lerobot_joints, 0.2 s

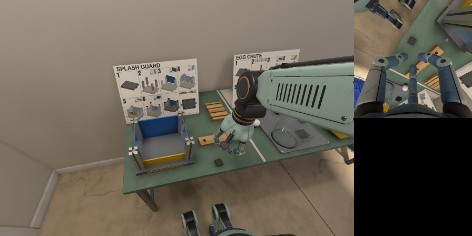R joints 8 -19 129 2 58 -18, 268 -37 149, 0 0 -100, 99 15 0, 25, tips 0 -21 146, 18 11 146, -17 10 147. Torso joints 145. Base. Head -12 48. Camera 62 194 574, 65 -14 -74, -21 -98 0
{"j1.pos": 8.3, "j2.pos": -18.7, "j3.pos": 128.7, "j4.pos": 1.9, "j5.pos": 58.4, "j6.pos": -17.6, "grip.pos": 17, "thumb_x.pos": 0.0, "thumb_y.pos": -20.6, "thumb_z.pos": 146.3, "index_x.pos": 17.6, "index_y.pos": 10.6, "index_z.pos": 146.2, "middle_x.pos": -17.5, "middle_y.pos": 10.0, "middle_z.pos": 146.5, "t1.pos": 145.3, "forward.pos": 0.0, "left.pos": 0.0, "turn_left.pos": 0.0, "pan.pos": -11.9, "tilt.pos": 48.0}

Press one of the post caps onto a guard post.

{"j1.pos": 8.2, "j2.pos": -18.7, "j3.pos": 128.6, "j4.pos": 1.9, "j5.pos": 58.4, "j6.pos": -17.6, "grip.pos": 18, "thumb_x.pos": 0.0, "thumb_y.pos": -20.4, "thumb_z.pos": 146.3, "index_x.pos": 17.7, "index_y.pos": 10.6, "index_z.pos": 146.2, "middle_x.pos": -17.5, "middle_y.pos": 10.8, "middle_z.pos": 146.4, "t1.pos": 145.3, "forward.pos": 0.0, "left.pos": 0.0, "turn_left.pos": 0.0, "pan.pos": -11.7, "tilt.pos": 48.0}
